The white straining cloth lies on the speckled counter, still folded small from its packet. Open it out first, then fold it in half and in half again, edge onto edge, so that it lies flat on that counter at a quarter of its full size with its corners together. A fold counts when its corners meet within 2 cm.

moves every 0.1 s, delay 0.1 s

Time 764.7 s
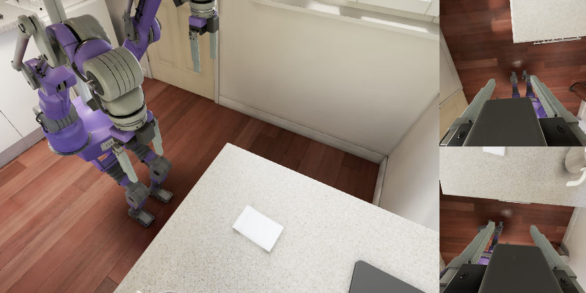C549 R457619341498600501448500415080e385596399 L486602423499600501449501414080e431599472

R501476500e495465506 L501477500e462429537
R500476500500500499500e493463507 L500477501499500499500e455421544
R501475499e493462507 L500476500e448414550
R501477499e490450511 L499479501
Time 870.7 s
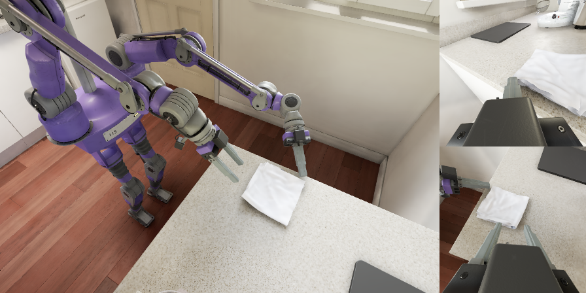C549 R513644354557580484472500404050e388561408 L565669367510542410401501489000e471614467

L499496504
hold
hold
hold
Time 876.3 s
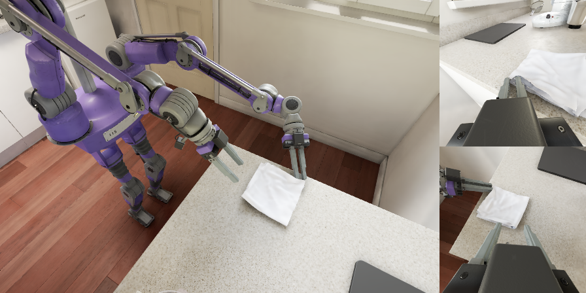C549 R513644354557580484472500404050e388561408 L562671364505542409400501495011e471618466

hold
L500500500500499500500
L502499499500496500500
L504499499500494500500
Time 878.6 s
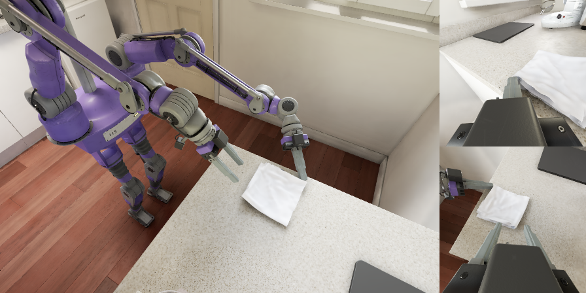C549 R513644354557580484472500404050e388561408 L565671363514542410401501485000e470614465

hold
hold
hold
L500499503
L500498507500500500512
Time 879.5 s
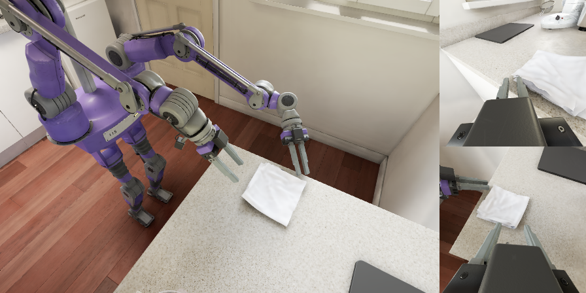C549 R513644354557580484472500404050e388561408 L565668368514542410401501485016e469610467

hold
hold
hold
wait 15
L498493503507500501514
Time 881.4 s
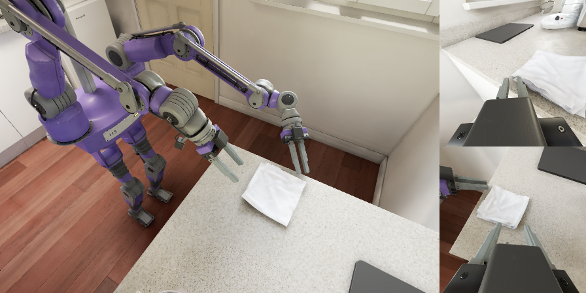C549 R513644354557580484472500404050e388561408 L565668369514542410401501485016e469609467

L497486506514500502500
L495483508517500503500
L495485508517500503500
L497486508515499503500
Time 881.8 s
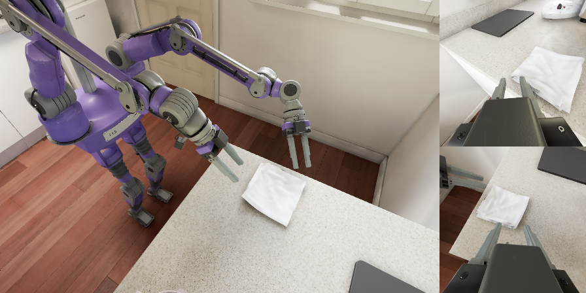C549 R513644354557580484472500404050e388561408 L563663371513558420401501485030e467604467

L497487507513499502500
L498492504508500501500
hold
hold
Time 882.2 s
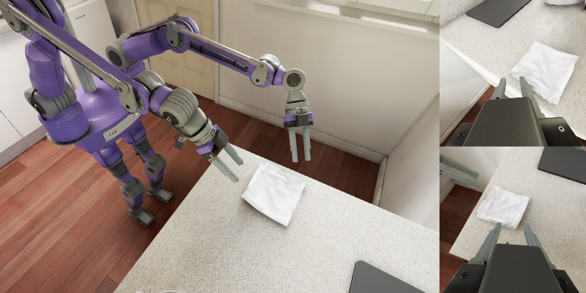C549 R513644354557580484472500404050e388561408 L562658374511570430401501485030e465601466

hold
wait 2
R506508501500503500470
R512517501499506500500
R518525502499508501500
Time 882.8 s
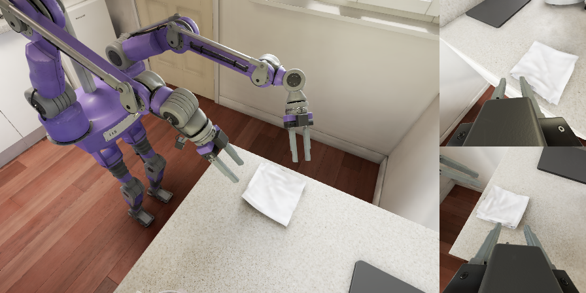C549 R514645354557580483471500404050e389562408 L562658373511570430401501485030e465601466

R520530502498509501500
R518531501498509501500
R514529500499507500500
R508525501500504500500
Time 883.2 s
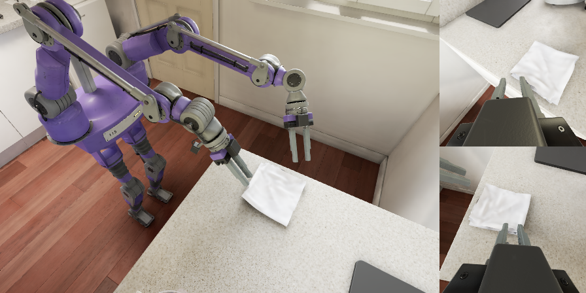C549 R523658355553580473458498409020e401569406 L562658373511570430401501485030e465601466

R504522501
R502518500
R501515500
R500512500
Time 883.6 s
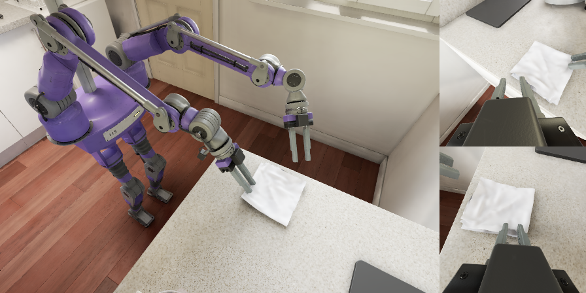C549 R524666355553580472456498410020e404572405 L562658373511570430401501485030e465601466

R500509500
R501505500
hold
R500500500
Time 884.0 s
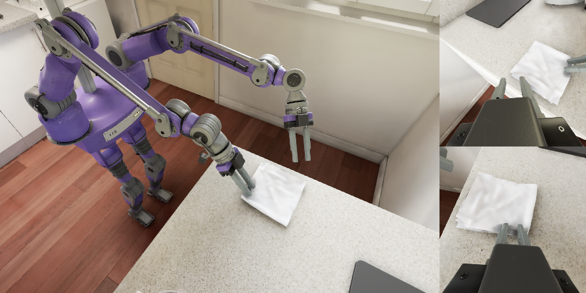C549 R525670355553580472456498410020e406574405 L562658373511570430401501485030e465601466

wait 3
R500501500
hold
R500501500
R500501499499500500510
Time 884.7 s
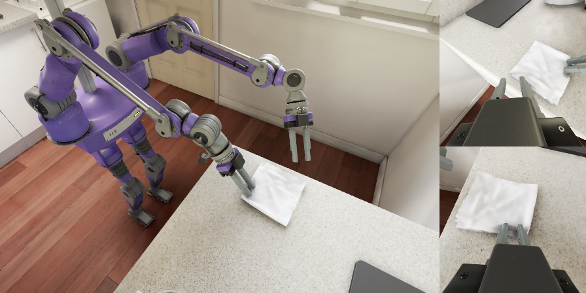C549 R525671355553580472456498410020e406574405 L562658373511570430401501485030e465601466

R499501497
R498500496500500500520
R497500495
R497500494500500500510
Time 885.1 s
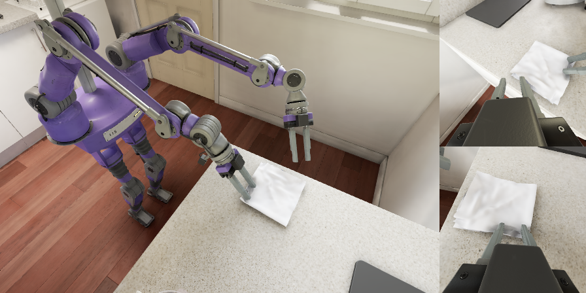C549 R524671354553580471456497410040e406574404 L562658373511570430401501485030e465601466

R497500494
R498500495500500500510
R498500495
R498499496
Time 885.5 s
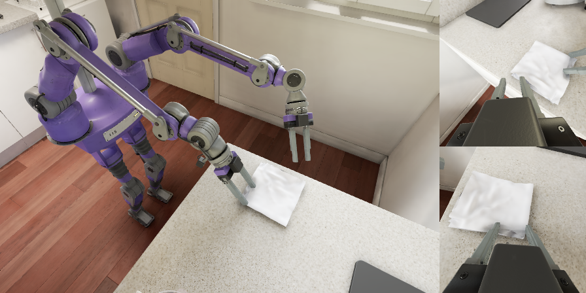C549 R523671352553580471456497410060e406574403 L562658373511570430401501485030e465601466

hold
hold
hold
hold
R500493500
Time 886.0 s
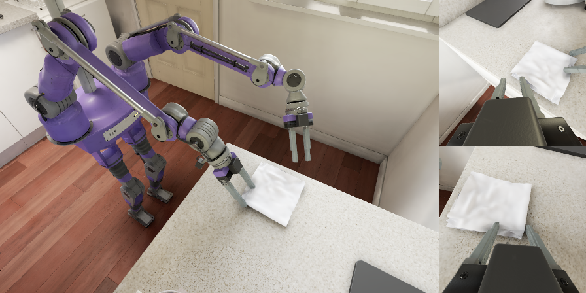C549 R522671351553580471456497410060e405574403 L562658373511570430401501485030e465601466

R500484500
R498475500
R495470500500499500500
R485464501501497500500
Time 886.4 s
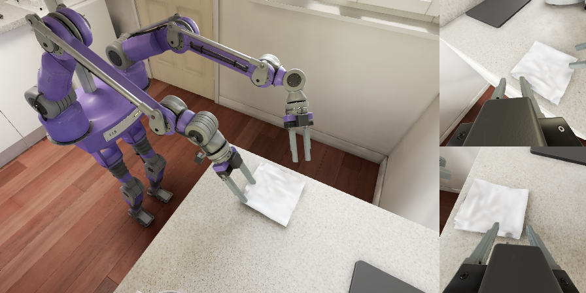C549 R522663351553580472456497410060e403571404 L562658373511570430401501485030e465601466

R475462502501495499500
R470462503501494499500
R469465504502494499500
R472470504502495499500
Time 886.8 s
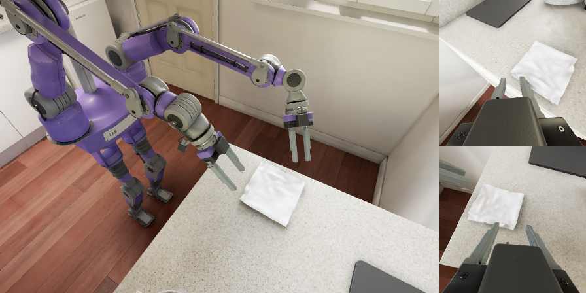C549 R511647352555580477462499407060e391563408 L562658373511570430401501485030e465601466

R478476503501496500500
R488486502
R496496501500499500500
hold
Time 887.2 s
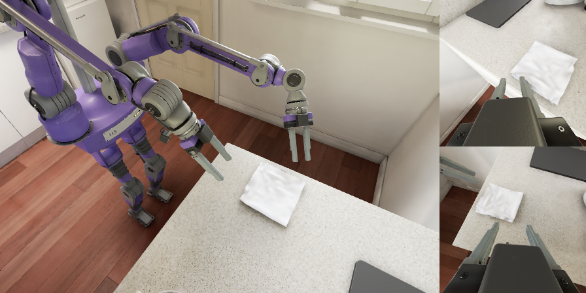C549 R503638353556580481467501406060e380557411 L562658373511570430401501485030e465601466

hold
hold
hold
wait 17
L495496508500498500530
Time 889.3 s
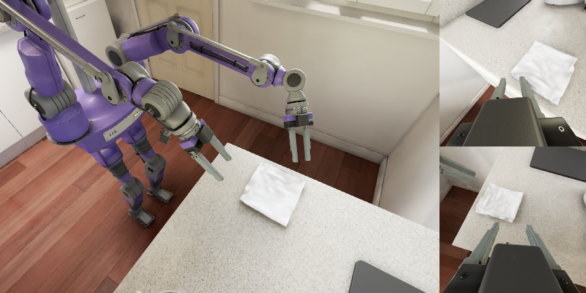C549 R504639353557580481467500406060e380557411 L562658373511570430401501485030e465601466

L488492518500495500500
L482488527500492500500
L478487532500491500500
L477486534501491500500
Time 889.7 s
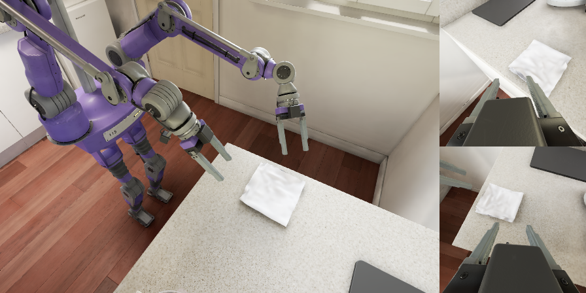C549 R504639353557580481467500406060e380557411 L557655382517570431403501477060e459588470

L479487533501491500500
L482489529500492500500
L486491522500494500500
L492494512
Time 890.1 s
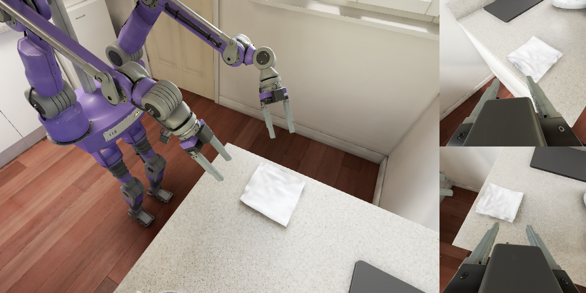C549 R503639353557580481467500406060e380557411 L548650395526570434406501465060e447572478

L497498504
hold
hold
L506505491497502500460
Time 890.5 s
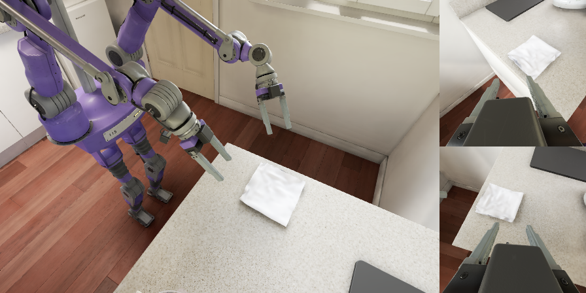C549 R504639353557580481467500406060e380557411 L547649397527570434407501463060e444569480

L512511482494504499460
L518518473491507497460
L521521467488508496462
L522523465487509496500
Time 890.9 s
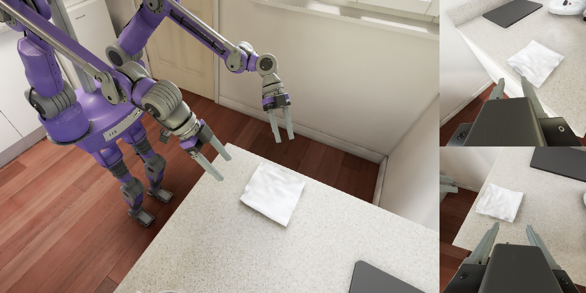C549 R504639353557580481467500406060e380557411 L552654388523563426404501470029e451576477

L522523465486510497500
L519522468488509497500
L514520472490506498500
L508518476492505498500
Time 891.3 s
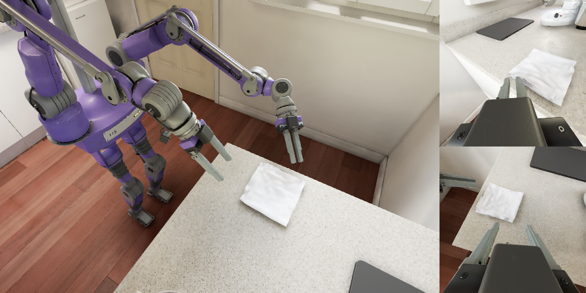C549 R504639353556580481467500406060e380557411 L561664374515547413401501483012e464596471

L503517481493504499500
L502513484495502499500
L502509486497501499500
L502505488
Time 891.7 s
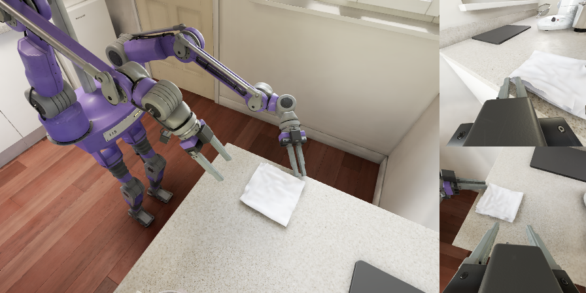C549 R504639353557580481467500406060e380557411 L562670366512539409401501488012e470610467

L501502491
L500500495
hold
hold
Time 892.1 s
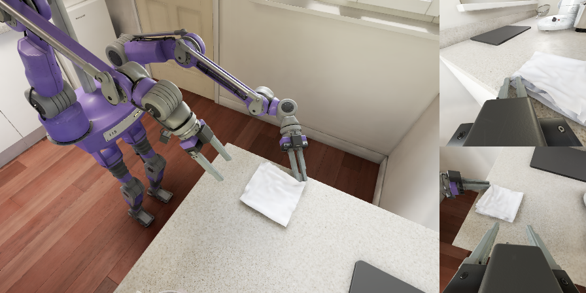C549 R504639353557580481467500406060e380557411 L563671363512539408401501488012e470614465

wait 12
L501501499500500500496
L501501499500500500494
L500501499500500500494
L500500499500500500495
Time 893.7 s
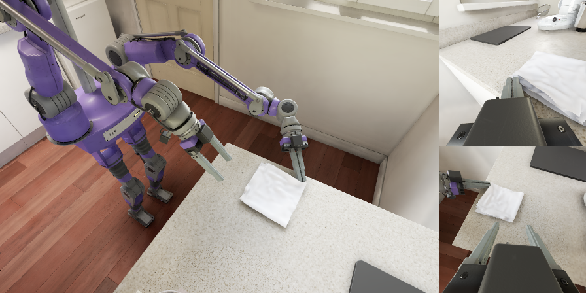C549 R504639353557580481467500406060e380557411 L563671362512539408401501488003e470615465

hold
hold
hold
hold
L502500500
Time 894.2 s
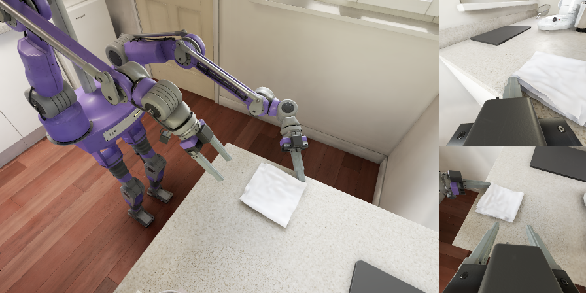C549 R504639353557580481467500406060e380557411 L563671362512539408401501488000e470615465

L504500500500498500500
L505500500
L504499499500498500500
hold
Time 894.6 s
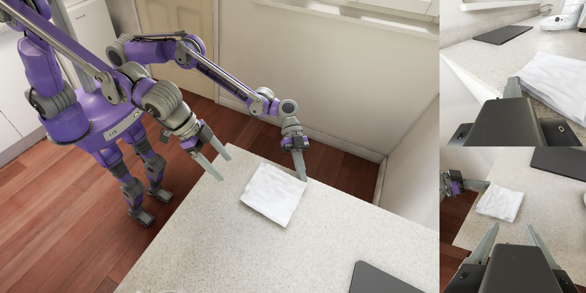C549 R504639353557580481467500406060e380557411 L565671362513539409401501486000e470616465

L501500500
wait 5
L500500500500500500514
L500500500500500500507
hold
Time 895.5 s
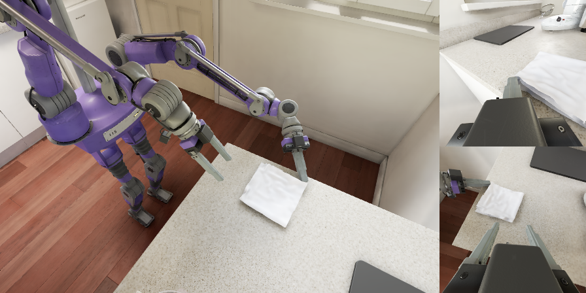C549 R504639353557580481467500406060e380557411 L565671362514539409401501485000e470616465

hold
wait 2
L500500501
L500499505
L500499510500500500505
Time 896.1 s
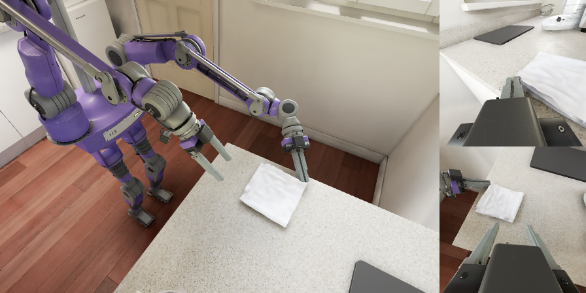C549 R504639353557580481467500406060e380557411 L565671362514539409401501485004e470616465

L500498514
L500495516500500500516
L499491514
L498490510
